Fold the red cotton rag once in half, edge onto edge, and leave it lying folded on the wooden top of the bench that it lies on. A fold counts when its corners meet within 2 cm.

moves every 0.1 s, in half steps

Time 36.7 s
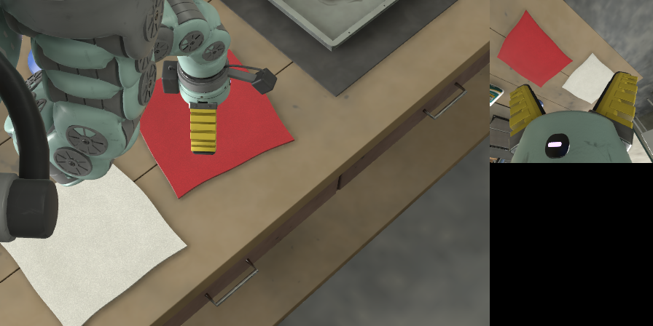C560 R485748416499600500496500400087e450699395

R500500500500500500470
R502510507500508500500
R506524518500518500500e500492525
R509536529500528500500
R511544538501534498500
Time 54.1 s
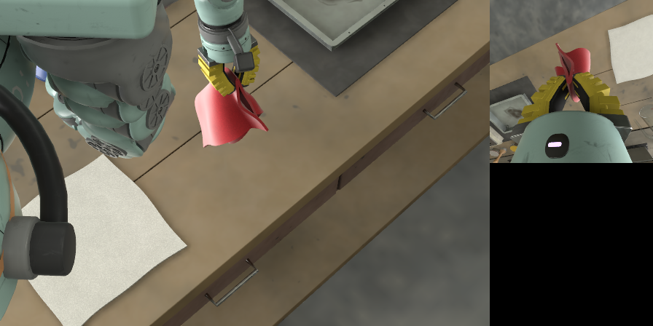C560 R494748432510598483414500449005e455702418

hold
hold
hold
hold
hold
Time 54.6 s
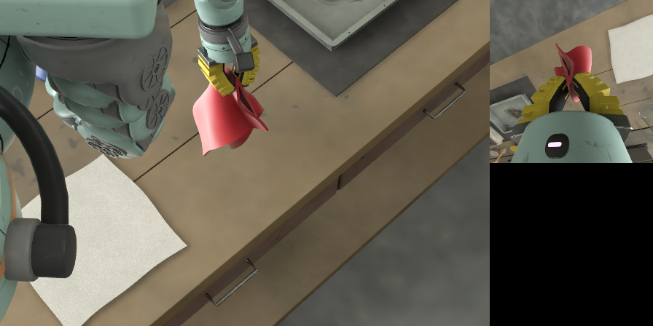C560 R494748432510598483414500449005e455702418

hold
hold
hold
hold
hold
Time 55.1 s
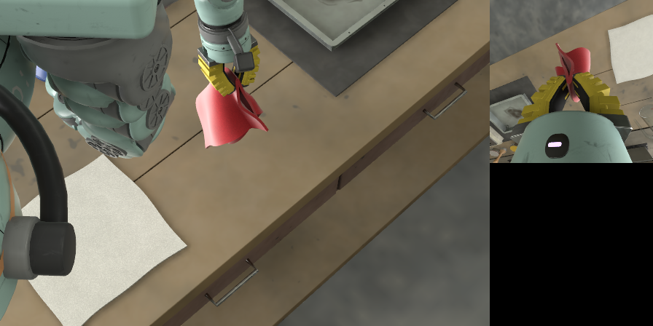C560 R494748432510598483414500449005e455702418

hold
hold
hold
hold
hold
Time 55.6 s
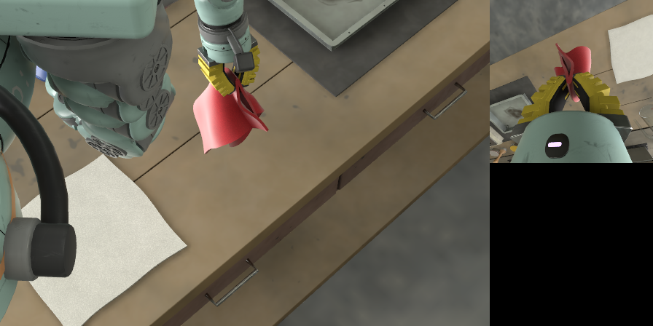C560 R494748432510598483414500449005e455702418

hold
hold
hold
hold
hold
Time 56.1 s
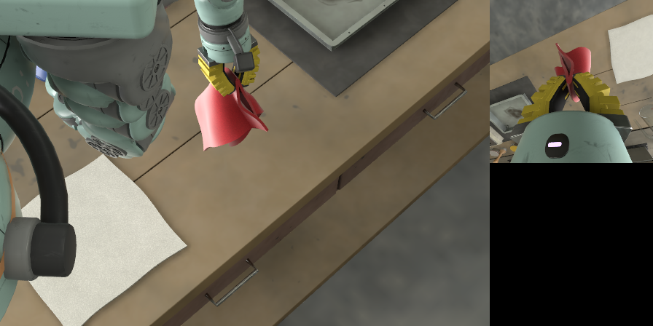C560 R494748432510598483414500449005e455702418

hold
hold
hold
hold
hold
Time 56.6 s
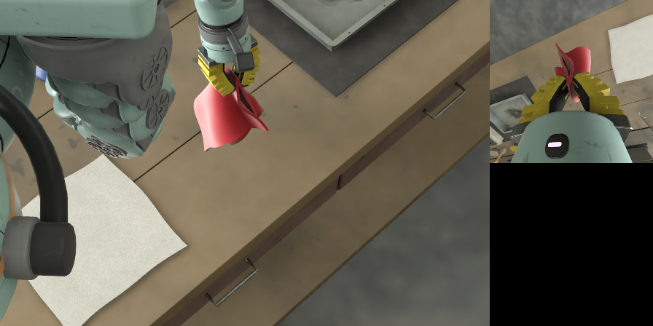C560 R494748432510598483414500449005e455702418

hold
hold
R508500492500492500500
R521500483498482499500e505498497
R535500470496472499500e508498494
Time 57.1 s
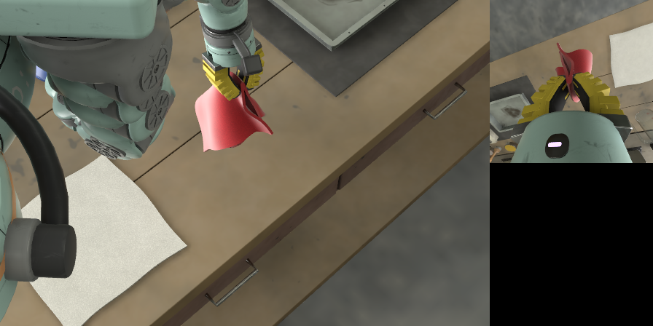C560 R497749430512598483418500443005e456702418

R543500464496466499500e512498493
R545500460497462497500
R545500460497460497500
R545500460497458497500
R548500459497460495500
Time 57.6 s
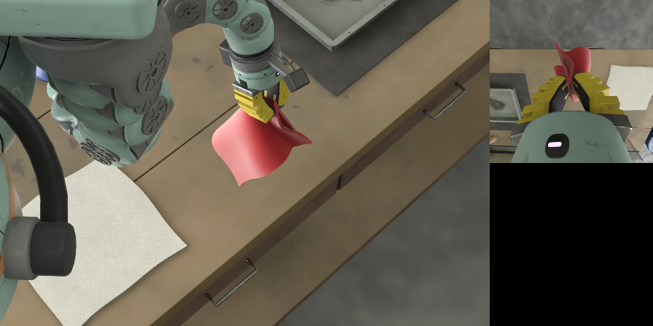C560 R508749420519597486441500419005e460703415

R547500461497460495500e518506486
R547500461497460495500e520504487
R545500460497460495500e522504487
R546500458497460495500e524502488
R545502460497460495500e528504487
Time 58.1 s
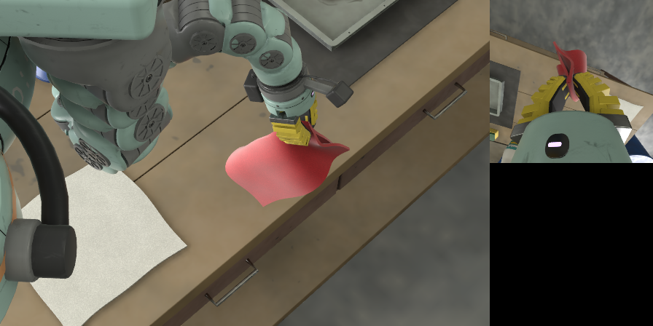C560 R520749410526596492472500404005e465705411

R545506460497460495500
R545512460499460496500
R544516460499460496500
R540528465499460496500
R532540471499460496500
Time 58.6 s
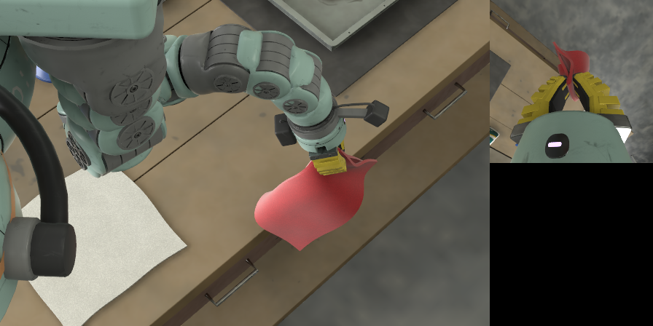C560 R531754401531595501506500400005e474709406

R520552480501460496500
R509556490501460496500
R501560496501460496500
R498562499501460496500
R501560498502460494500
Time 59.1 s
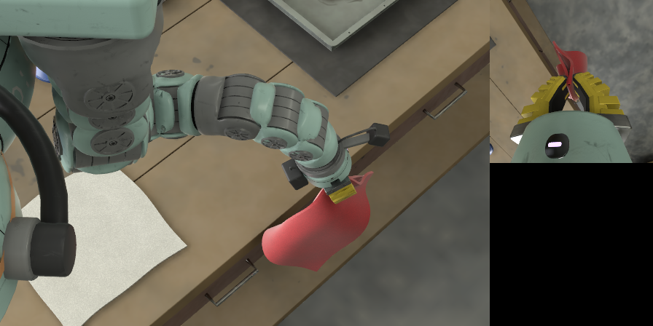C560 R534768398532594513539500408005e476717399

R498562501503458497500
R496560499503460497500
R498558499503462497500
R499548498503468497500
R498536499502476499500
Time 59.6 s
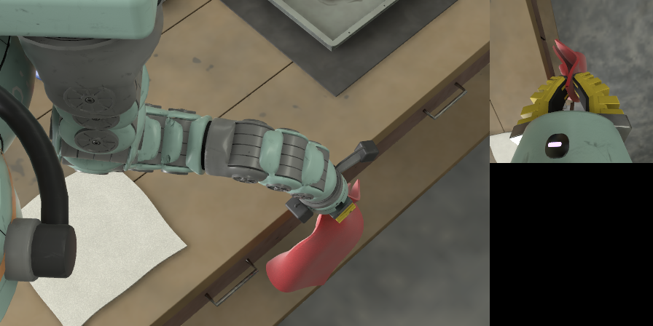C560 R533783398529592525565500424004e478727391

R500518500502486499500
hold
R499500502500500500490
hold
R500500500500500500500
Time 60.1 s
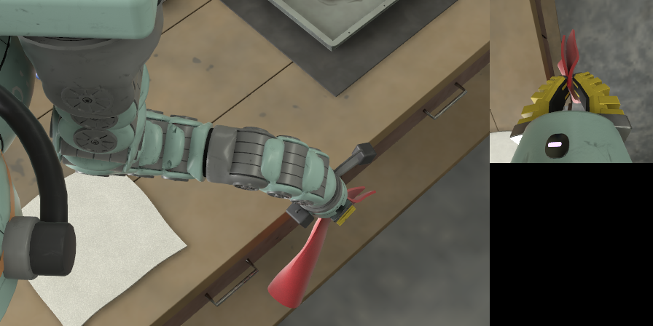C560 R533784398528592526568500427004e478728389

hold
hold
hold
hold
hold
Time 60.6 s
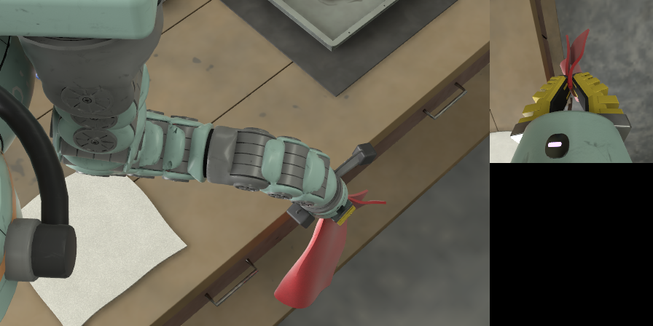C560 R533784398528592527568500427002e478728389

hold
R499500502
hold
R499500502
hold
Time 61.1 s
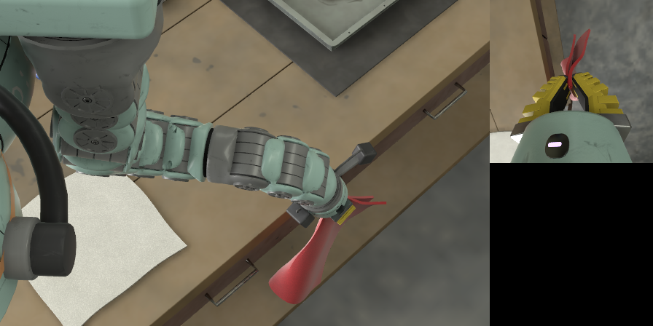C560 R533784398528592527568500427002e478728389

hold
hold
hold
hold
hold
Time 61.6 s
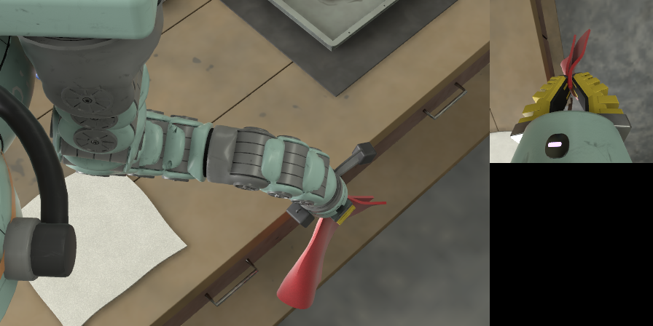C560 R533784398528592527568500427002e478728389

hold
hold
hold
hold
hold
